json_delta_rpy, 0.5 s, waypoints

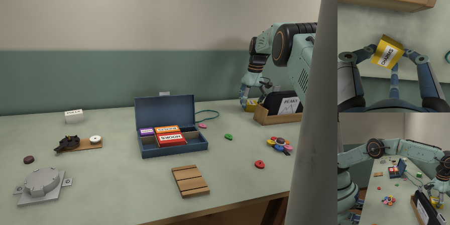R 581 -323 35, 0 -1 -100, 45 89 0, 52, tips 0 -49 146, 21 15 151, -21 15 151. Base. Camera -95 313 386, 84 -31 -44, -33 -94 4

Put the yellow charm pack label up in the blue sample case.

{"arm": {"position": {"x": 0.7, "y": 1.9, "z": 14.0}, "rotation": {"roll": 0.5, "pitch": 0.4, "yaw": 0.0}, "grip": 0.26, "thumb": {"thumb_x": 0.0, "thumb_y": 12.0, "thumb_z": -1.8}, "index": {"index_x": -1.0, "index_y": -5.5, "index_z": -0.9}, "middle": {"middle_x": 1.3, "middle_y": -5.0, "middle_z": -1.0}}, "base": {"forward": -0.6, "left": 0.3, "turn_left": 0.0}}
